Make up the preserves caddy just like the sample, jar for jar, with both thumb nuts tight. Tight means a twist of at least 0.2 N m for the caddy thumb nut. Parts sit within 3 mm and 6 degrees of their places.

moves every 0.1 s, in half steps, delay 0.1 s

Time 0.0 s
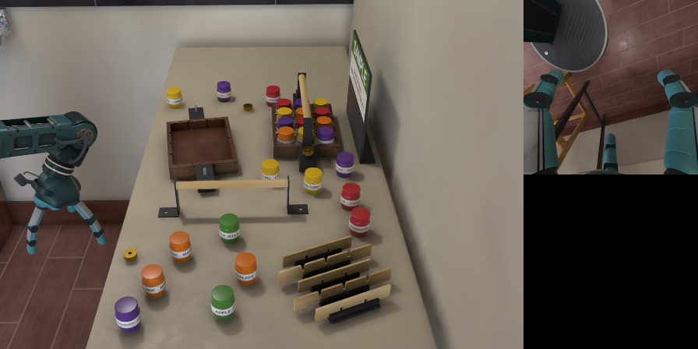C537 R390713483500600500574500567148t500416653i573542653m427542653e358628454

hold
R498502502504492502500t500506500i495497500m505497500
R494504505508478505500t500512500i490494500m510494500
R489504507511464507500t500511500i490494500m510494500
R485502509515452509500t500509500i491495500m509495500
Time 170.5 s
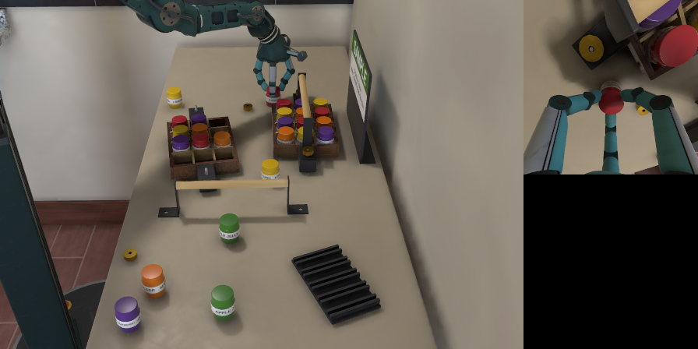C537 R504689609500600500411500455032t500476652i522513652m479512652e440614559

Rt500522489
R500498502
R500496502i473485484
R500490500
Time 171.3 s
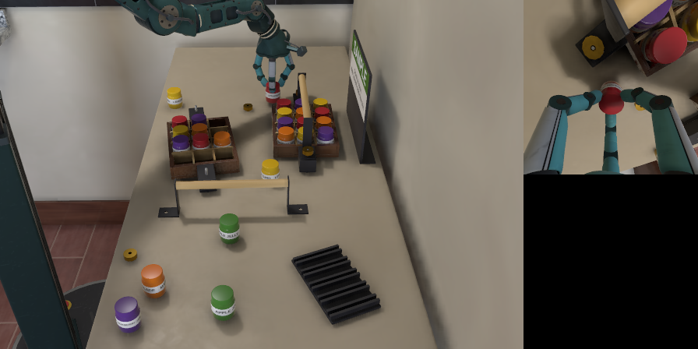C537 R504684608500600500411500455032t500477652i522513652m479512652e439615558

R463456443500516500500t500528484i467481477m536481475
R454466426500520500500t500531482i464480474m539479471
R451476417500524502500i464480474m539479471
R449488415498524502500i464480474m539479471
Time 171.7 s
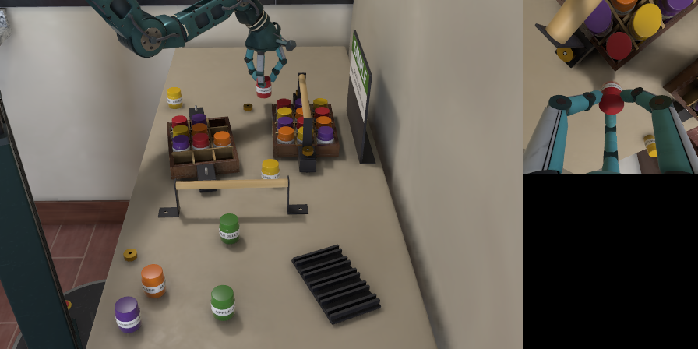C537 R496676596501600501406501466031t500477652i522513651m479512652e430625550

R447494415498524502500t500530483m539479472
R445498415498524502500m539479472
R445500417498524502500m539480472
R445500417498526500500i464480474m539480471
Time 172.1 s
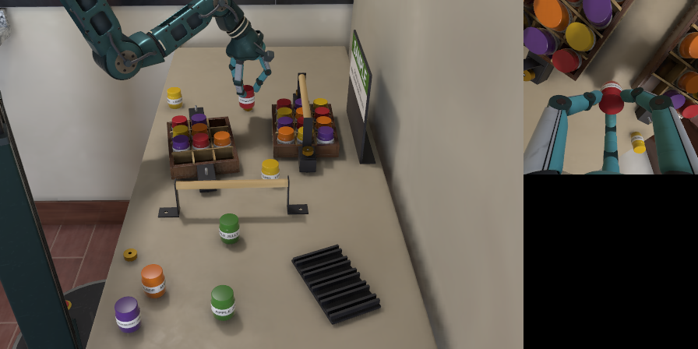C537 R485674578500600500401500483031t500477652i522513651m479512652e418632538

R447500417500526500500i464480475m539480472
R451500419500522502500i464480475m539480472
R456502428498520502500i464480475m539480472
R467502443498516502500i464480474m539480471
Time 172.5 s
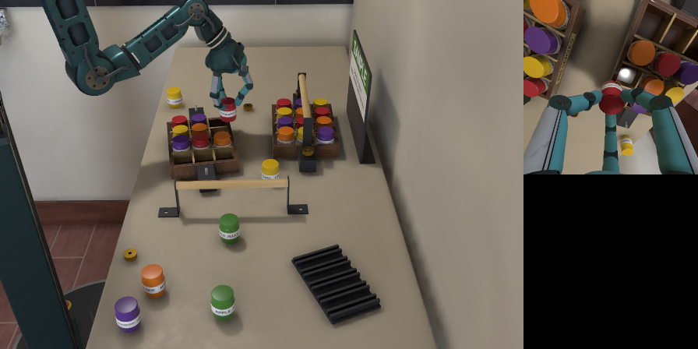C537 R474674561500600501400500500031t500477652i522513651m479512652e405636527

R475500462498512500500i464480474m539480471
R488506481i464480475m539480472
R497512494i464481475m539480472
R500510498i464481475m539480472
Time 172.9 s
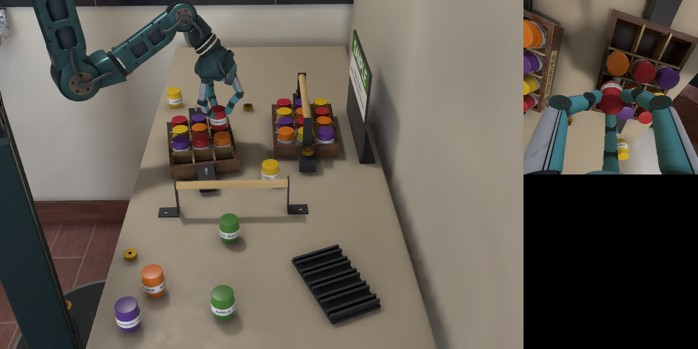C537 R470675554500600500400500508031t500477652i522513651m479512652e398637523

R500506500i464481475m539481472
Ri464481475m539481472
Ri464481475m539481472
Ri464481475m539481472
Ri464481475m539481472
R500500500i464481475m539481472
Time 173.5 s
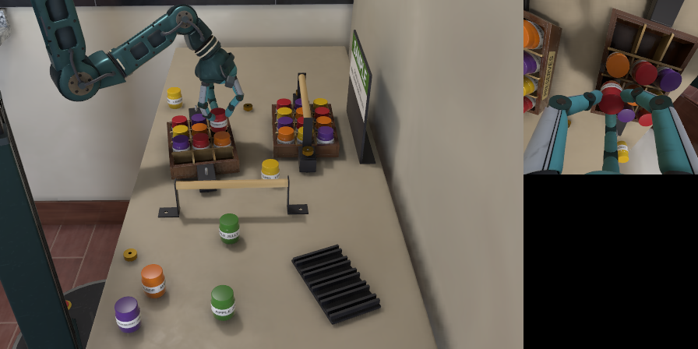C537 R470677553500600500400500507031t500477652i522513651m479512652e398637522

R500508502502500502500i464481475m539481472
R500516502t500530482i464481475m540481472
R500522502i464481475m540481472
R498528500i464481475m540481472
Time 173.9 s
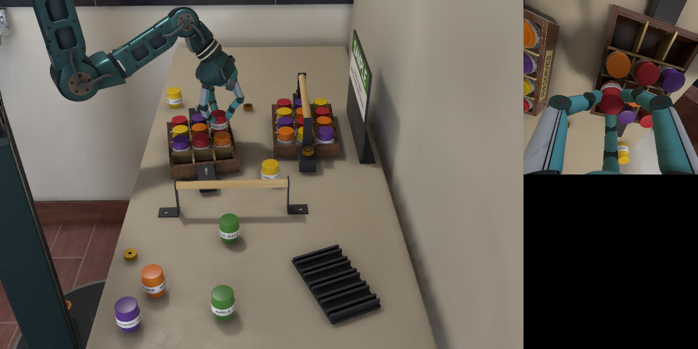C537 R470679554499600500400499507031t500477652i522513651m479512652e398637522

R500530500i463481475m540482472
R500528500i463481475m540482472
R500520500i463481475m540482472
R500512500i463481475m540482472
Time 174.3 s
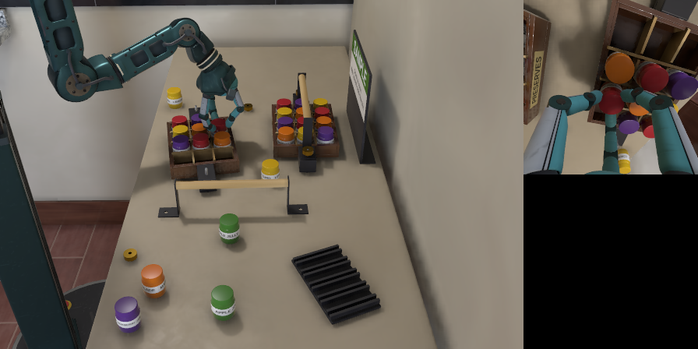C537 R470685554499600500400499507031t500477651i522513651m479512652e397637522

R500506500i463481475m540482472
Ri463481475m540482472
Ri463481475m540482472
Ri463481475m540482472
Rt500523488i471485483m532485481
Rt500508497i489495496m512495495
R500498500t500499500i500500501m500500501
R500494500t500499500i501500500m499501500
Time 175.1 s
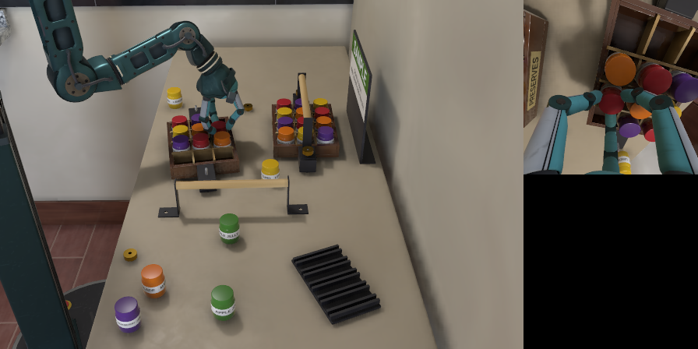C537 R470686554499600500400499507032t500477652i522513652m479512652e396637522

R502488500t500499500i501501500m499501500
R502478500t500499499i501501499m499501499
R502468498t500495499i504503499m495503499
R507468491500502500500t500488500i510506500m489506499
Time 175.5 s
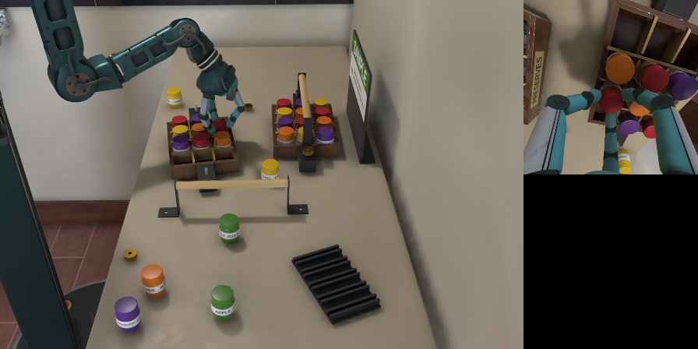C537 R470684554499600500400499507037t500474652i524514652m477513653e397637522

R518474477500504500500t500486501i511507501m488507500
R538486455500508500500
R556496435500510500500
R565502421500512500500
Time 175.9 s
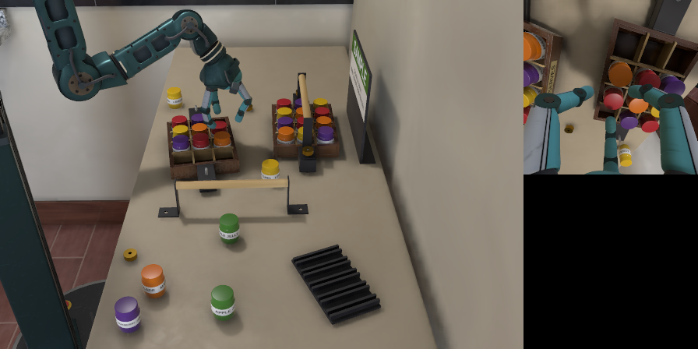C537 R474678549499600501401499511062t500461652i534520653m466520652e399637523

R569502418500514500500t500499500
R569502420498514500500
R565502421498514498500
R561500425498512498500
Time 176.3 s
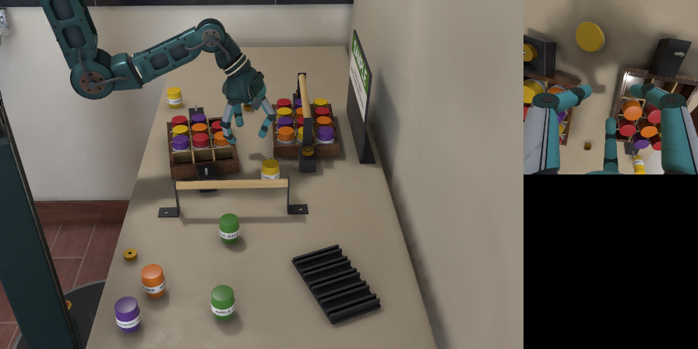C537 R489679532499600501402499520066t500459652i536521653m464521652e409636523

R556496431498510498500
R545496446498508500500
R529500462498506500500
R516506481
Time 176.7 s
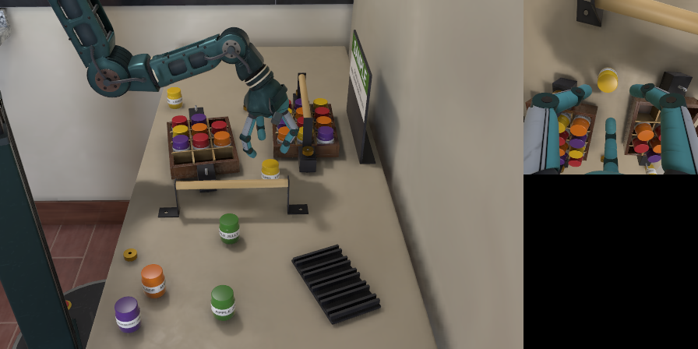C537 R500678518499600501404499528066t500459652i536521653m464521652e419634521

R504512496
R498510502
R498508502
hold
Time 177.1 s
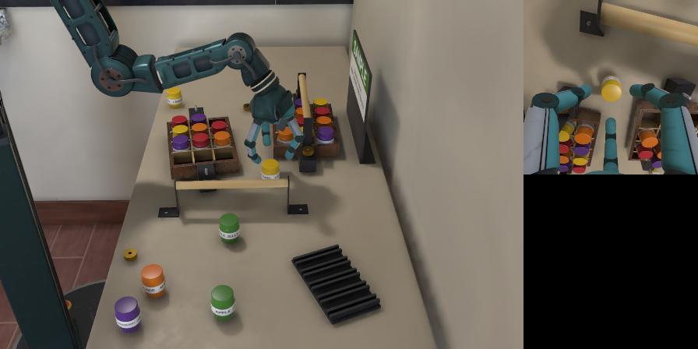C537 R502680515499600500404499529066t500459652i536521653m464521652e421633521

R500502500500502500500
R500500500
hold
R500502500t500502500i497498500m502499500
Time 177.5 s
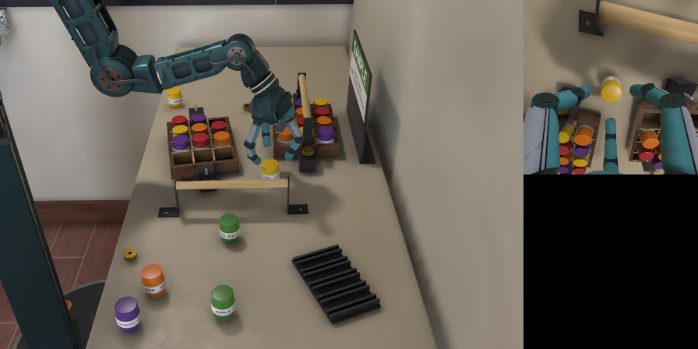C537 R502681515499600500404499530066t500459652i536521653m464521652e420633521

R498514500t500505500i495497500m504497500
R498528500
R498534500t500505500i495497500m504497500
R500530500t500505500i495497500m504497500
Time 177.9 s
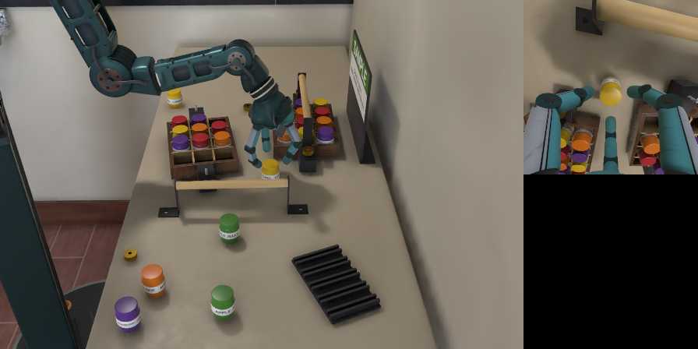C537 R502685515499600500404499530057t500463652i531518653m468519652e420634521

R500522500i495497500m504498500
R500512500t500504500i495497500m504498500
R500504500t500504500i495497500m504498500
Rt500504500i495497500m504498500
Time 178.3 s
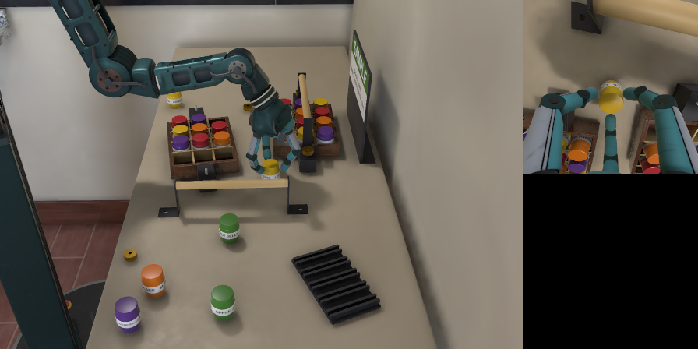C537 R502689515499600500404499530045t500469652i526515653m472516652e420634521

Rt500504500i495497500m504498500
Rt500504500i495497499m504498500
Rt500504500i495497499m504498500
Rt500501500i498499499m501499500
Rt500511495i484491492m515491493
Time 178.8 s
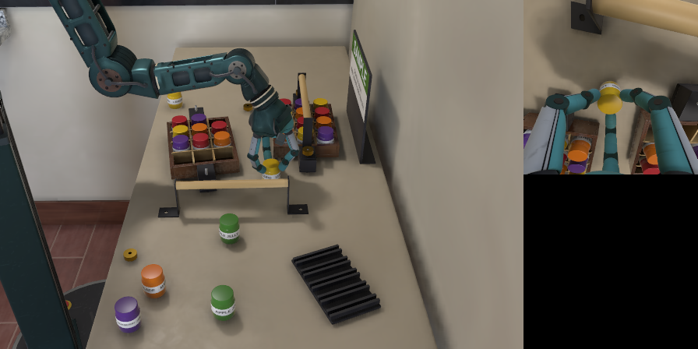C537 R502689515499600500404499530036t500473653i521512653m476514653e420634521

Rt500523489i471483481m529483482
Rt500531482i462478471m537478472
R500500500t500524488i469482479m531482480
Rt500521490i474485484m526485485
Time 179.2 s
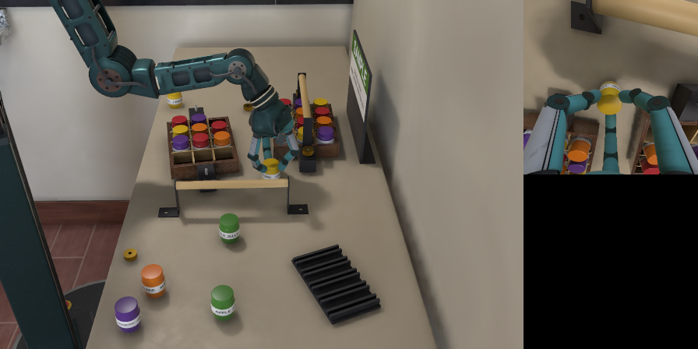C537 R502689515499600500404499530032t500475652i519511652m478513652e420634521

R500492500
R500482502
R500466502
R497450506500498498500
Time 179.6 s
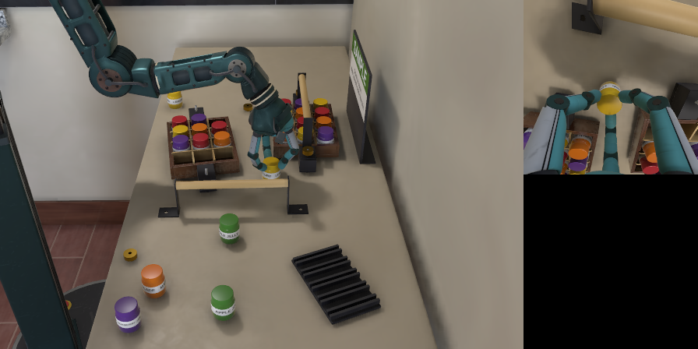C537 R502687515499600500405499530032t500475651i519511652m478513652e420634521

R490434521t500522489i472484482m528483483
R480426542500496500500t500525487i469482479m532482480
R468436564500492502500t500528485i466480475m535480476
R455454578500490502500t500529484i465480473m536479474
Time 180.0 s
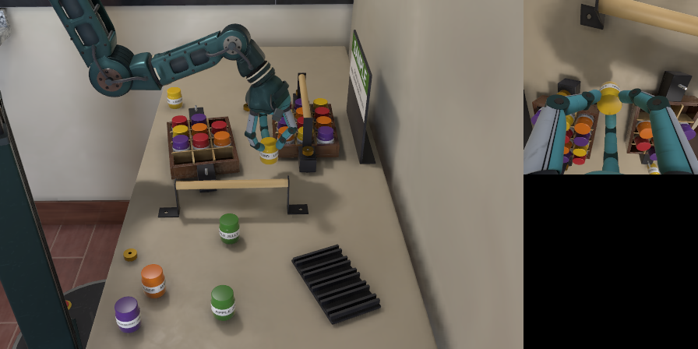C537 R500674520501600500404501528032t500475651i519511652m478513652e419634522

R448470588500490502500
R444482592500490500500i465480474
R442492589500490500500
R438500587502488502500
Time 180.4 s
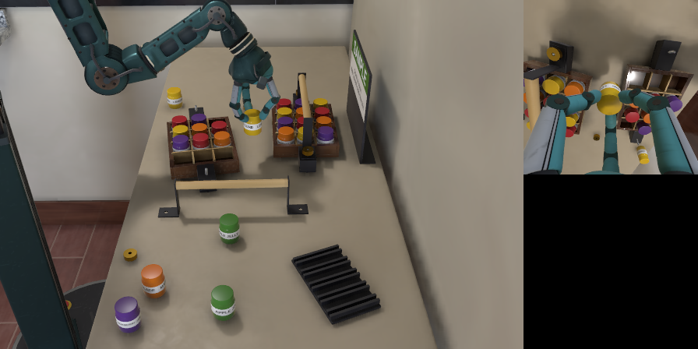C537 R490667538501600500402501521031t500475651i519511651m478513651e413635526

R437506585502488502500
R433510583502490502500
R435518577502490500500
R444526565500490500500
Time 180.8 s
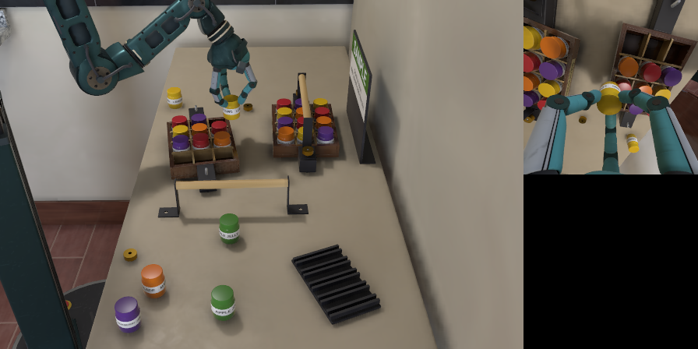C537 R476668556500600500401500513031t500475651i519511651m478513651e406636527

R462530543500492502500
R480528522
R493524509
R500518502
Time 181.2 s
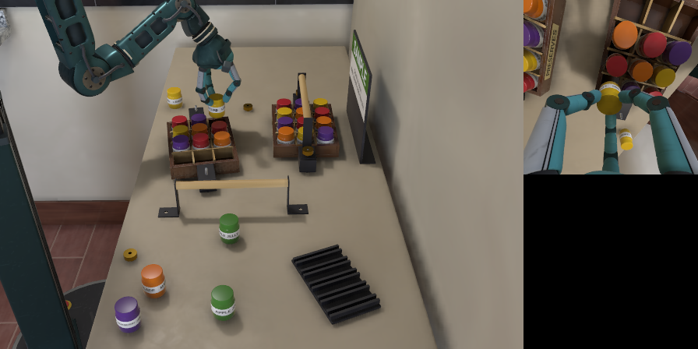C537 R467674566500600499400500507031t500475651i519511651m478513651e402637527

R502510500
R500506500
hold
hold
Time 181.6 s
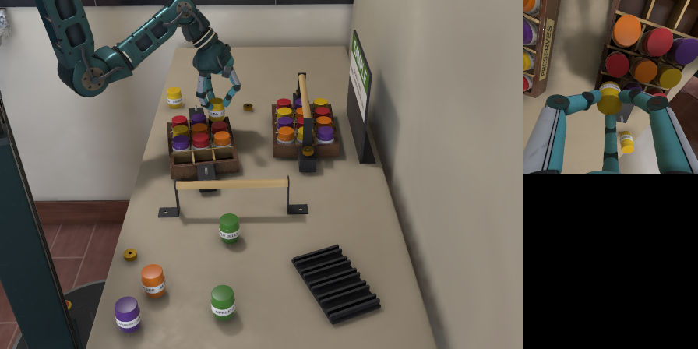C537 R467677566500600500400500507031t500475651i519511651m478513651e401637526

hold
R501498494502500498500
R501500490504500498500
R499504492
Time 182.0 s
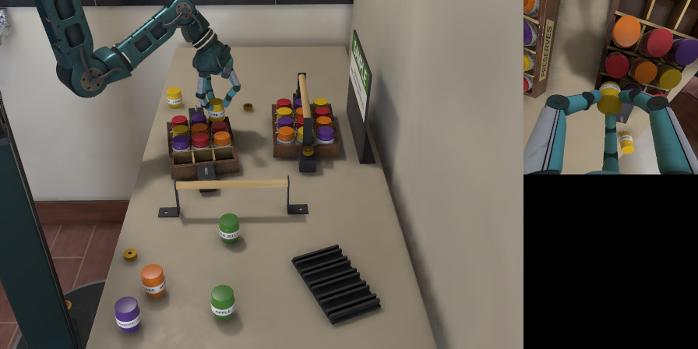C537 R467677565500600501400500507031t500475651i519511651m478513651e401637526

R498510498
R500520500
R502526500
R500530500
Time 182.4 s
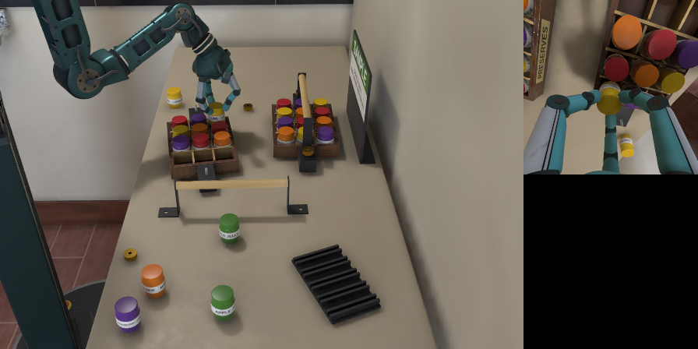C537 R467680565500600502400500507031t500475651i519511651m478513651e399637525

R500530500
R500520500
R500510498
R500506498i466480475m535478474
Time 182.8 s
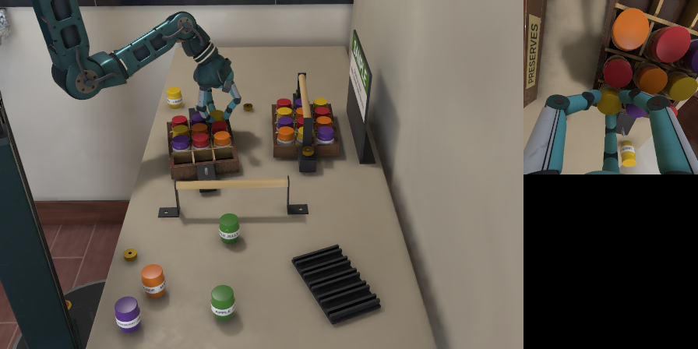C537 R467685565500600502400500507031t500475651i519511651m478513651e399637524

R500502500m535478474
Rm535478474
Rm535478474
Rt500523489i473484483m528482483
Rt500508497i490494496m510493496
R500496500t500499500i500500501m500500501
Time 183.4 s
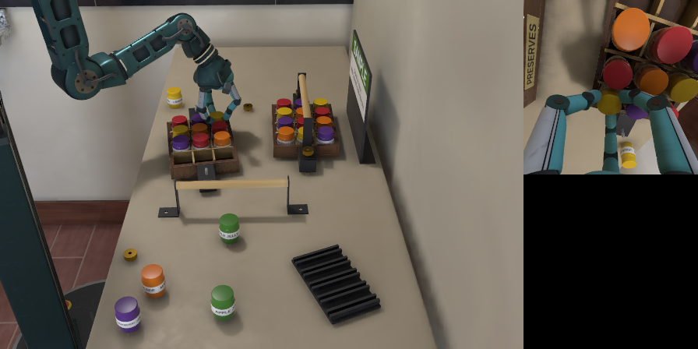C537 R467686565500600502400500507031t500475651i519511651m478513651e398637524

R500494500t500499500i501500500m499500500
R500488500t500499499i501501499m499501499
R500478498t500498500i501501499m499501499
R498466496t500495500i506503499m496502499
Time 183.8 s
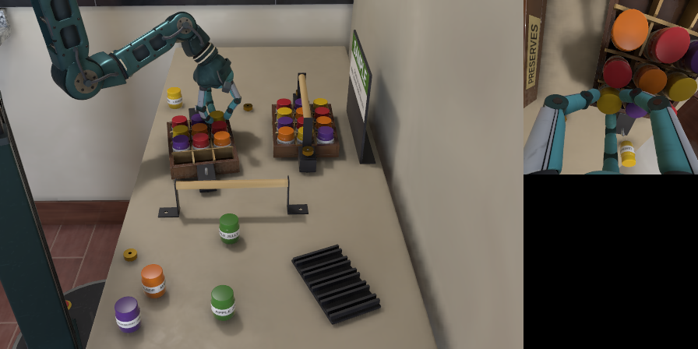C537 R467685565500600502400500507037t500472652i521512652m475514652e399637524

R499460490500502500500t500488501i513508500m490506500
R496460478500506500500t500488501i514508501m490506501
R491468445500514500500
R485480414498522500500
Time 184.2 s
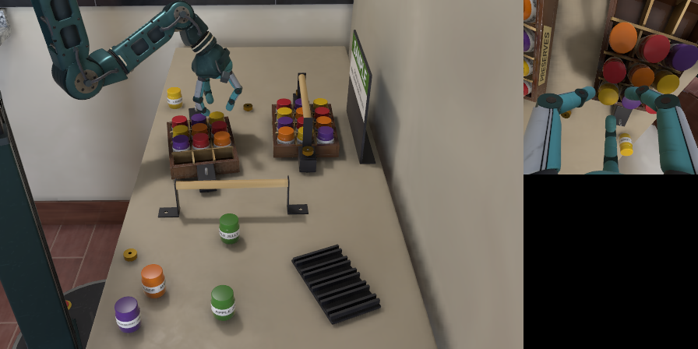C537 R467677562501600502400501509057t500462652i531518652m468518652e399637524

R481488398498530500500
R479492392500532502500
R479496392500534502500
R479500392498536500500
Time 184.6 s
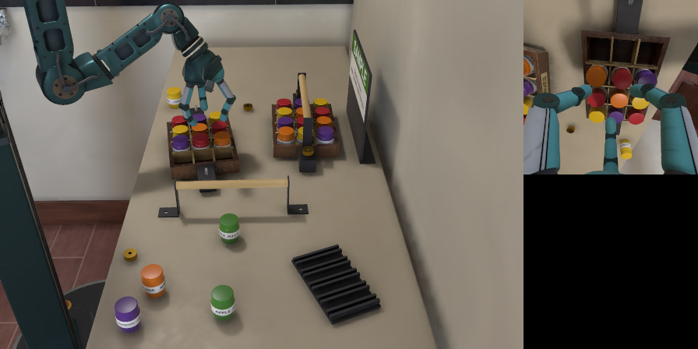C537 R463673542501600502404500529065t500459653i536521653m465520653e390637518

R479502392498538500500
R479502392498540500500
R479500392498542502500
R479500392498542502500
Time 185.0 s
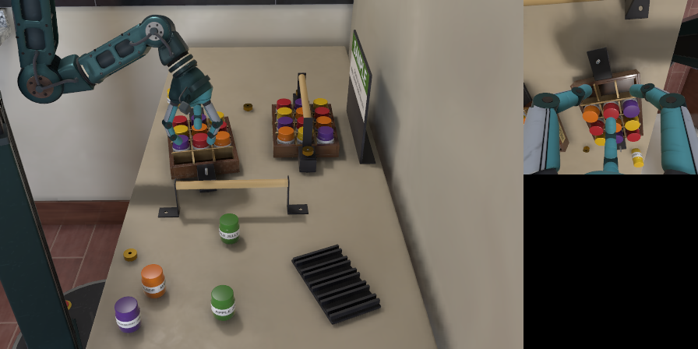C537 R459673519501600502416500554065t500459653i536521653m465520653e381636519

R481502390496542500500
R483502390496542500500
R484500388498540502500
R484500388498538502500
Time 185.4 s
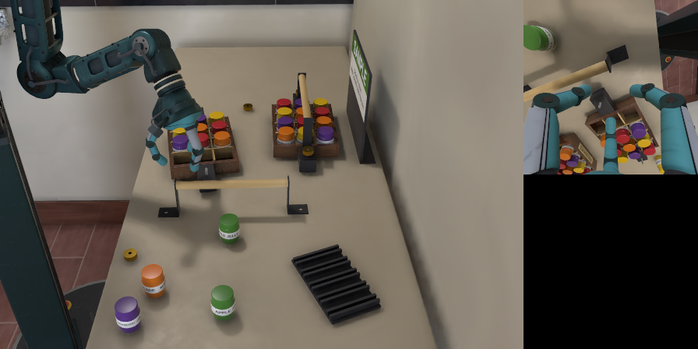C537 R455673496501600501437500577065t500459653i536521653m465520653e382636524

R484500388498536502500
R483500390498532502500
R483500390498528502500
R483500392498524500500
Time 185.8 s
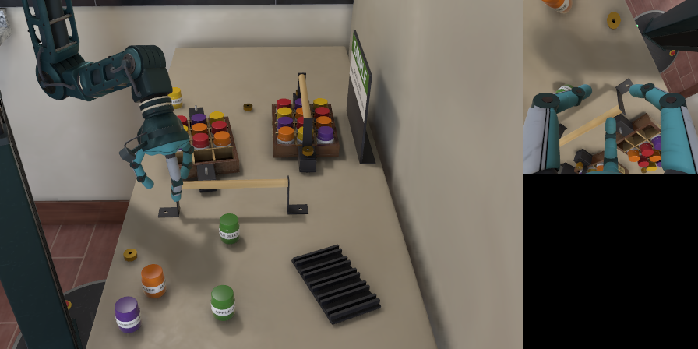C537 R451673472501600502459499591065t500459653i536521653m465520653e392637523

R483498390498520500500
R483498390498516502500
R484500388498514502500
R483502390498512502500
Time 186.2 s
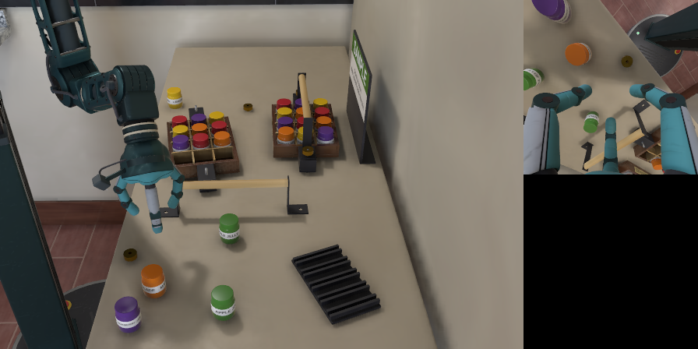C537 R447673449501600502474499596065t500459653i536521653m465520653e402637513

R483502390498510500500
R481506390498508500500
R480510400498506500500
R483514412498504502500
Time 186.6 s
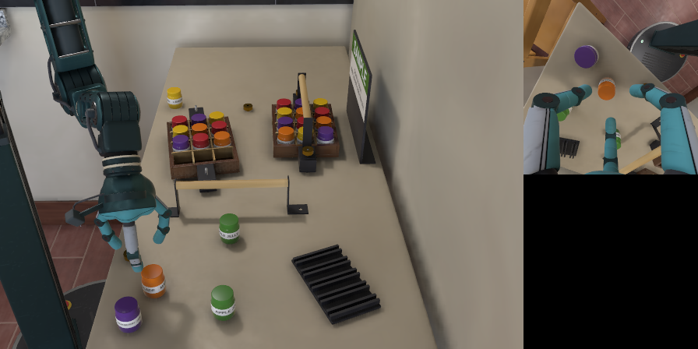C537 R444674426500600502481498598065t500459653i536521653m465520653e408633498

R487520437498504500500
R493524459
R498522482498502500500
R501516494
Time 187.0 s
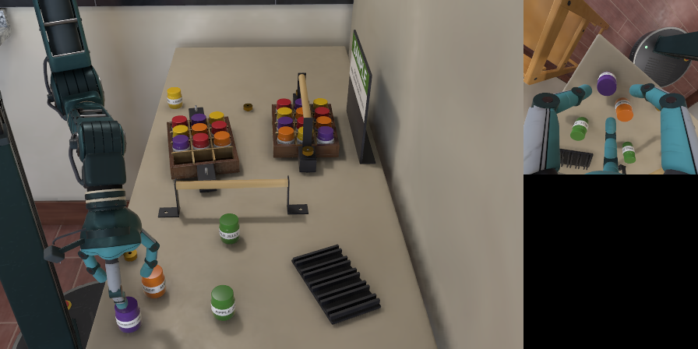C537 R441678411500600502484498599065t500459653i536521653m465520653e410629487

R500510500
R500506500
hold
hold
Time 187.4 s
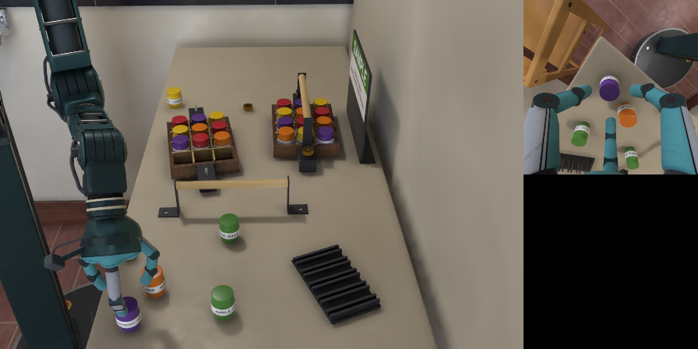C537 R441681410500600501485499599065t500459653i536521653m465520653e410629487

R500500500
hold
R500504500t500503500i497498500m503498500
R502516498t500505500i495497500m505497500
R502530496t500505500
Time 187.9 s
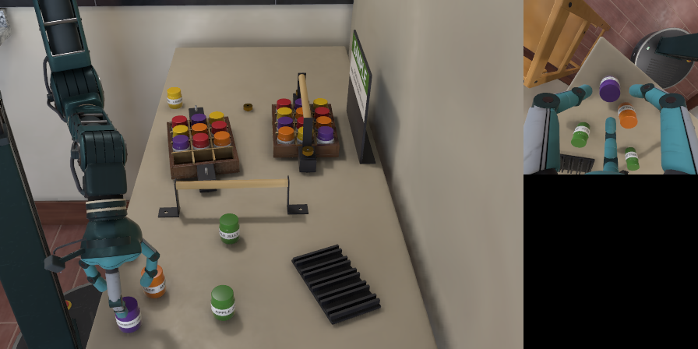C537 R441681410500600501485499599062t500460653i535520653m466520653e410629487

R502536496t500505500i495497500m505497500
R500532498498500500500t500505500i495497500m505497500
R500520500t500505500i495497500m505497500
R500510502t500505500i495497500m505497500
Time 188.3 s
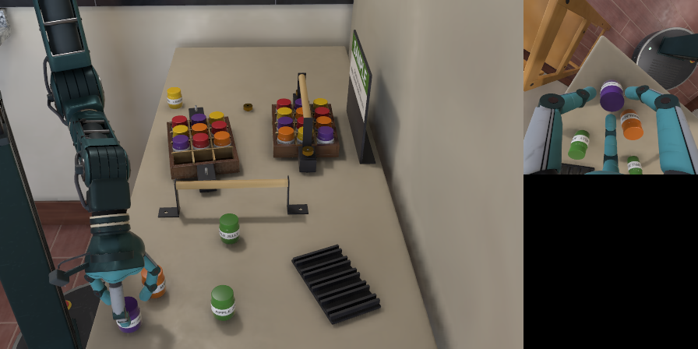C537 R441688409500600500485500599049t500467653i528516653m472516653e411629487

R500504500t500505500i495497500m505497500
Rt500505500i495497500m505497500
Rt500505500i495497500m505497500
Rt500505500i500500499m501500500
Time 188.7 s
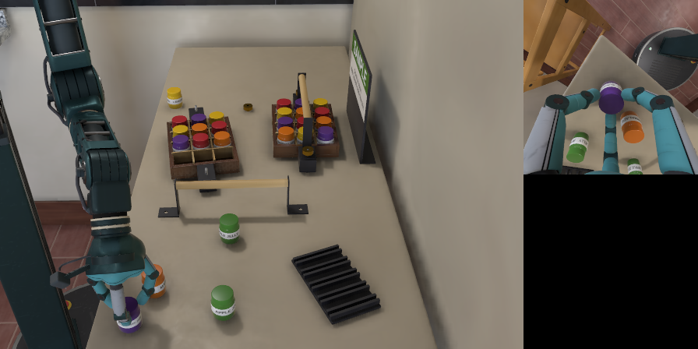C537 R441689409500600500485500599037t500473653i524514653m477513653e411629487

Rt500501500i497498499m502499499
Rt500512495i483490492m517490492
Rt500523488i469482481m531482481
Rt500531482i462478472m538478471
Rm537479472
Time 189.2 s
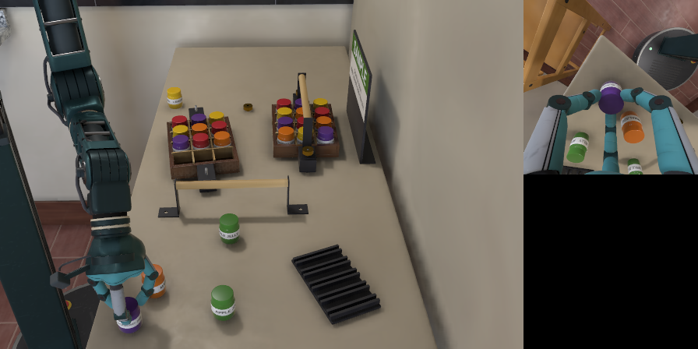C537 R441689409500600500485500599033t500476652i522513652m479512652e411629487

hold
R500498500
R500490500
R498480500
